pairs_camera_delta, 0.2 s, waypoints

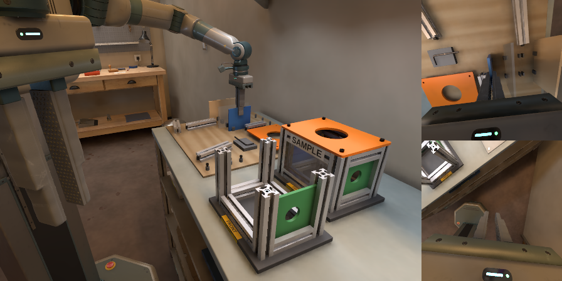R -146 60 240, 3 91 41, -32 39 -86, 20. L 130 -127 1085, 3 91 41, -39 -37 84, 5. Base. Camera 422, -3 -91 -41

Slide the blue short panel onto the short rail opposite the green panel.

R: position x=+0 y=+0 z=+0 rotation rx=+0.1 ry=+0.0 rz=+0.0 | L: position x=+0 y=-33 z=-17 rotation rx=-0.1 ry=+0.0 rz=-0.1 grip=-5 | base forward=+0 left=+0 turn_left=+0.0
